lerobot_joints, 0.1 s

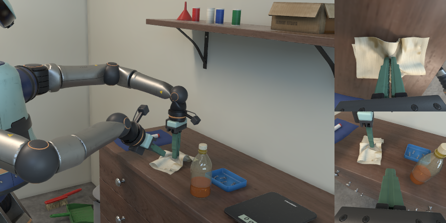R joints 79 12 -87 89 -121 39 24, 509 164 126, 38 72 -58, 88 -47 0, 0. L joints 89 51 -100 69 -86 80 -4, 522 380 34, 0 -1 -100, -37 -93 1, 3. Torso joints 308. Camera 727 -935 581, -17 95 -28, 98 19 3
{"right_j1.pos": 78.7, "right_j2.pos": 11.7, "right_j3.pos": -86.5, "right_j4.pos": 88.9, "right_j5.pos": -120.6, "right_j6.pos": 39.1, "right_j7.pos": 23.9, "right_grip.pos": 0, "left_j1.pos": 89.4, "left_j2.pos": 51.3, "left_j3.pos": -99.8, "left_j4.pos": 69.4, "left_j5.pos": -86.0, "left_j6.pos": 80.3, "left_j7.pos": -3.8, "left_grip.pos": 4, "t1.pos": 308.2}

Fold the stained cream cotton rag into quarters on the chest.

{"right_j1.pos": 78.7, "right_j2.pos": 11.7, "right_j3.pos": -86.6, "right_j4.pos": 88.8, "right_j5.pos": -120.5, "right_j6.pos": 39.1, "right_j7.pos": 23.9, "right_grip.pos": 0, "left_j1.pos": 92.8, "left_j2.pos": 51.2, "left_j3.pos": -98.3, "left_j4.pos": 68.8, "left_j5.pos": -84.8, "left_j6.pos": 84.9, "left_j7.pos": -7.8, "left_grip.pos": 6, "t1.pos": 308.2}
